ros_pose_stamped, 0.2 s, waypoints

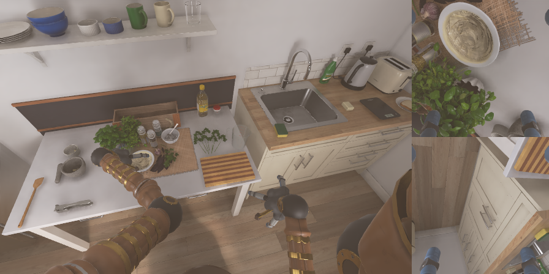R 382 -402 233, 40 -22 -89, 75 -48 45, 195, tips 0 -110 179, 109 0 179, 0 109 179, -109 0 179. L 783 280 176, 45 -10 -89, -88 -18 -43, 195, tips 0 110 179, 110 0 179, 0 -110 179, -110 0 179. Camera 110 -18 1094, 63 -14 -76, -22 -98 0
right_pose: {position: {x: 0.3824, y: -0.4016, z: 0.2330}, orientation: {x: 0.850, y: 0.472, z: 0.127, w: 0.197}}
right_gripper: {position: 0.1954}
right_thumb: {thumb_x: 0.0000, thumb_y: -0.1096, thumb_z: 0.1789}
right_index: {index_x: 0.1094, index_y: -0.0001, index_z: 0.1790}
right_middle: {middle_x: 0.0000, middle_y: 0.1094, middle_z: 0.1790}
right_ring: {ring_x: -0.1094, ring_y: -0.0001, ring_z: 0.1790}
left_pose: {position: {x: 0.7829, y: 0.2795, z: 0.1759}, orientation: {x: -0.740, y: 0.629, z: -0.211, w: 0.112}}
left_gripper: {position: 0.1954}
left_thumb: {thumb_x: 0.0000, thumb_y: 0.1098, thumb_z: 0.1788}
left_index: {index_x: 0.1098, index_y: 0.0000, index_z: 0.1788}
left_middle: {middle_x: 0.0000, middle_y: -0.1098, middle_z: 0.1788}
left_ring: {ring_x: -0.1098, ring_y: 0.0000, ring_z: 0.1788}

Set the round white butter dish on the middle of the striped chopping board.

right_pose: {position: {x: 0.3822, y: -0.4012, z: 0.2331}, orientation: {x: 0.850, y: 0.472, z: 0.127, w: 0.197}}
right_index: {index_x: 0.1093, index_y: -0.0001, index_z: 0.1790}
right_middle: {middle_x: 0.0000, middle_y: 0.1093, middle_z: 0.1790}
right_ring: {ring_x: -0.1093, ring_y: -0.0001, ring_z: 0.1790}
left_pose: {position: {x: 0.8236, y: 0.2628, z: 0.1581}, orientation: {x: -0.740, y: 0.628, z: -0.213, w: 0.114}}
left_index: {index_x: 0.1099, index_y: 0.0000, index_z: 0.1788}
